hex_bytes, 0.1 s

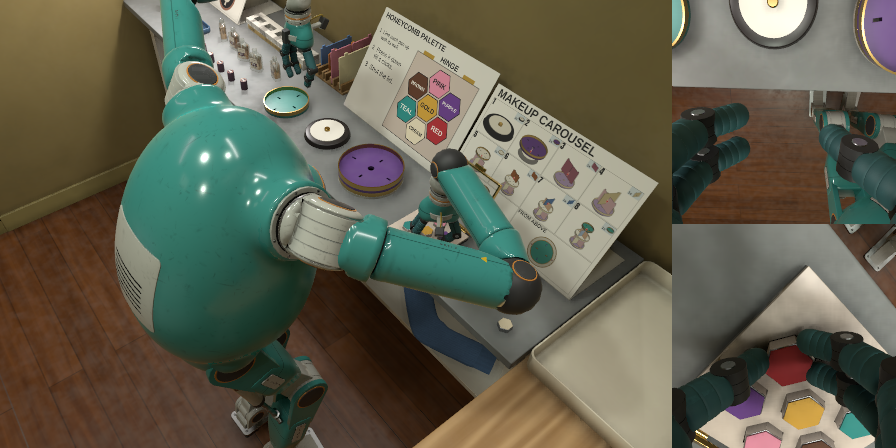R 211 1019 892, -3 100 1, -100 -3 9, 19, tips 0 -17 144, 12 16 145, -12 21 146. L -94 808 1255, -2 100 0, 58 1 -82, 42, tips 0 30 145, 12 -29 146, -12 -29 146. Base. Camera 1850, -1 73 68, 100 1 0

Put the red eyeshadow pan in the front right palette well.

80080080080780C800F8F8007D780F80080F80280082780D800800800800800800A99800800800800800800800800800800800800
